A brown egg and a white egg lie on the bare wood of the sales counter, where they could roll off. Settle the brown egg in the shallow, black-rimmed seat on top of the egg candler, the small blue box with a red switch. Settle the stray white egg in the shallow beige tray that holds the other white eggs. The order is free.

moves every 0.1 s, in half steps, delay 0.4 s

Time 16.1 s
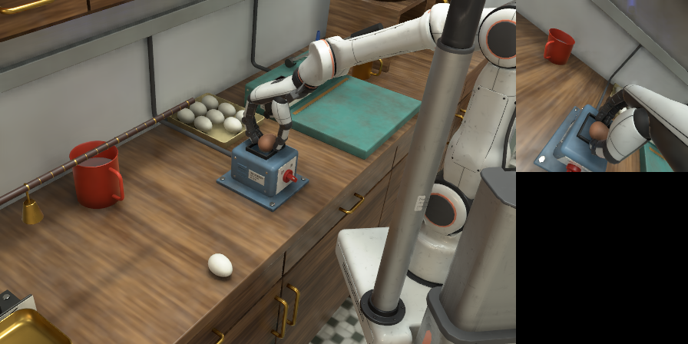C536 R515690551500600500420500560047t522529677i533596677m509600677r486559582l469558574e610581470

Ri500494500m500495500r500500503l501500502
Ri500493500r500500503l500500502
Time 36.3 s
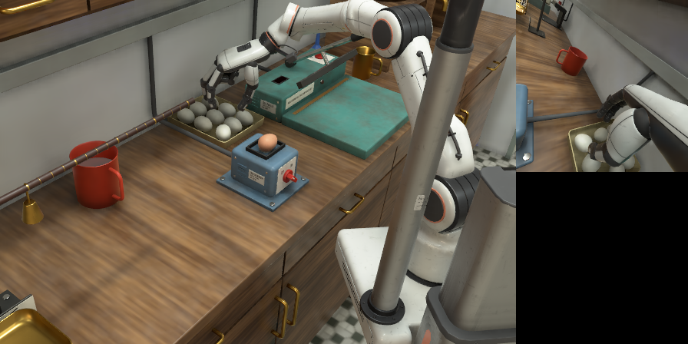C536 R488693601483598498402483486060t521526677i533607678m509607678r486557594l470555585e578605526

R515460489t500482500i500517500m500517500
R518458486i500512500m500512500
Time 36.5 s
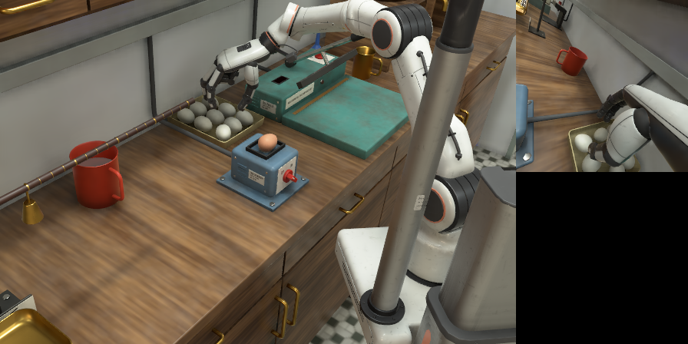C536 R488691601483598498402483486065t521523677i533610678m509610678r486557594l470555585e578604525

R520452483
R520452479
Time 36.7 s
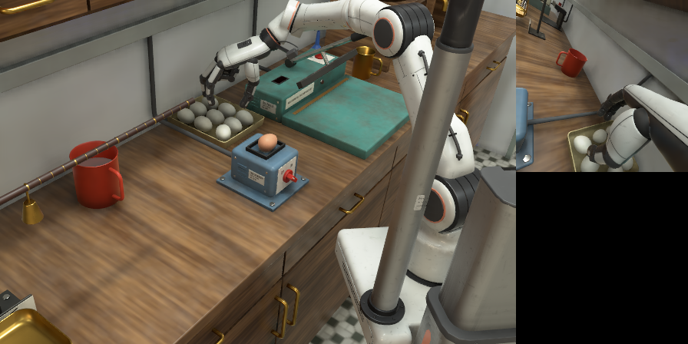C536 R488689600483598498403483486080t521516677i534617678m509617678r486557594l470555585e579602523

R524454476
R525452473
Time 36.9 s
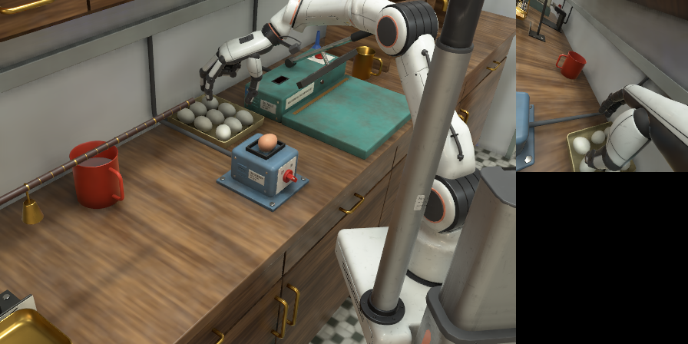C536 R490683599483598498403482486106t521503677i534630678m509630678r486557594l470555585e581600521

R525452473
R525454473
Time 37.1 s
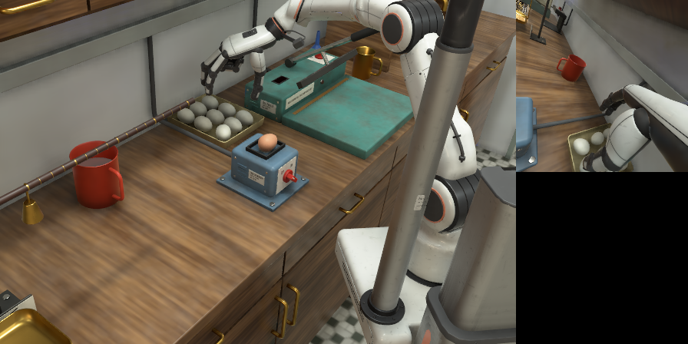C536 R492679597482598499403482486109t521501677i534632678m509632678r486557594l470555585e583598518

R525460475
R524466477
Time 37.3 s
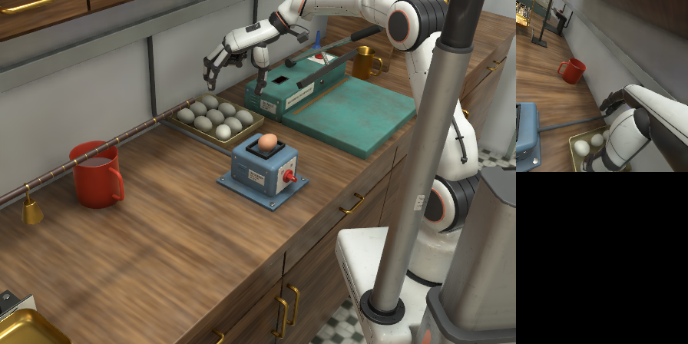C536 R494674595482598499403482486110t521501677i534632678m509632678r486557594l470555585e585595515

R520472479
R518476484
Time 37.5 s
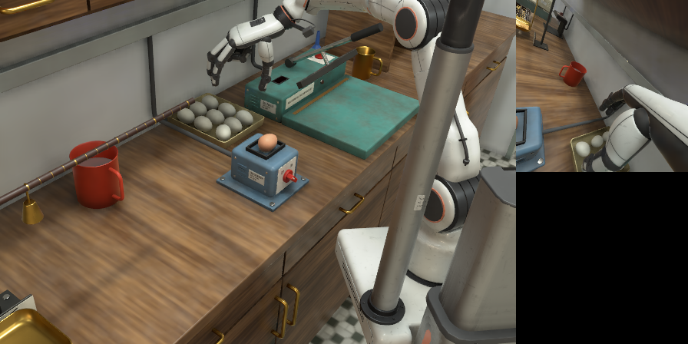C536 R497668591482598499403482486110t521501677i534632678m509632678r486557594l470555585e587592511

R511486490
hold
